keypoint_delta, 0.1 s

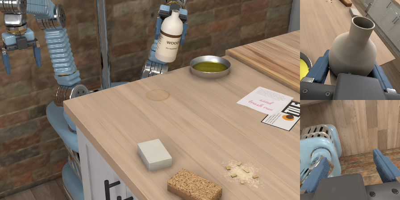R -443 655 1405, 0 100 0, -86 0 -51, 94. L 56 563 1418, -12 40 -91, -97 -22 3, 74. Camera 1613, -1 49 87, 100 2 0

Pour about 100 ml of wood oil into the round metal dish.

R500500500500500500500500500 L462504471511510501495483494
